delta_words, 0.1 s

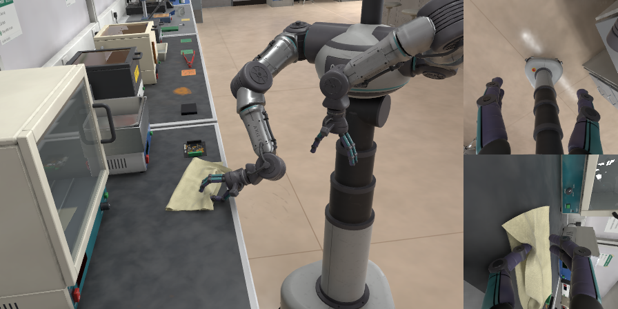R -92 539 830, -91 41 7, -40 -91 3, 20, tips 0 -16 96, 8 15 97, -8 15 97. L 206 443 816, 0 100 0, -78 0 62, 83, tips 0 50 96, 8 -49 97, -8 -49 97. Camera 569, -3 47 88, 100 6 0

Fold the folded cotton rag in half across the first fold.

R up 1 open 1i500500500m500500500 L right 0
